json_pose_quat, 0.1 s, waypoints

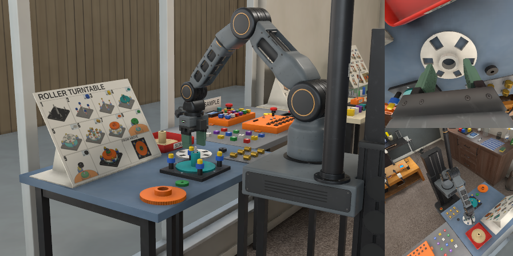R 530 -95 43, -1 0 -100, -21 -98 0, 58. Base. Camera -470 1409 496, 54 -81 -22, -83 -56 0
{"arm": {"position": [0.530, -0.095, 0.043], "rotation": [0.001, 0.994, -0.105, -0.003], "gripper": 0.058}, "base": [0.000, 0.000, 0.000]}

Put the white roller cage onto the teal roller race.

{"arm": {"position": [0.529, -0.095, 0.026], "rotation": [0.001, 0.995, -0.100, -0.003]}, "base": [0.000, 0.000, 0.001]}
